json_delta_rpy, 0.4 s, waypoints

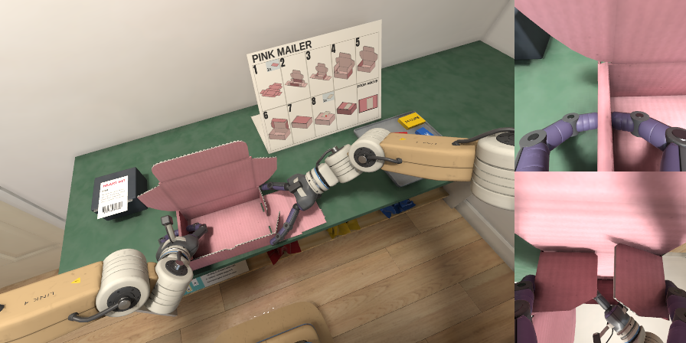R 427 -107 40, 2 82 -57, -100 3 0, 126, tips 0 -78 145, 0 76 145. L 470 112 18, 73 2 -69, 0 -100 -2, 6, tips 0 16 129, 0 -6 130. Base. Camera 179 -48 610, 55 -12 -83, -31 -95 -7

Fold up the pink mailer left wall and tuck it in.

{"right": {"position": {"x": -0.6, "y": 2.3, "z": -0.7}, "rotation": {"roll": 0.1, "pitch": 0.2, "yaw": 0.1}, "grip": 0.97, "thumb": {"thumb_x": 0.0, "thumb_y": 13.1, "thumb_z": 4.1}, "index": {"index_x": 0.0, "index_y": -18.5, "index_z": 5.9}}, "left": {"position": {"x": -1.1, "y": -5.2, "z": 3.3}, "rotation": {"roll": 1.3, "pitch": -2.9, "yaw": 1.9}, "grip": 0.00, "thumb": {"thumb_x": 0.0, "thumb_y": 1.6, "thumb_z": 0.0}, "index": {"index_x": 0.0, "index_y": -0.5, "index_z": -0.4}}, "base": {"forward": 0.0, "left": 0.1, "turn_left": 0.0}}
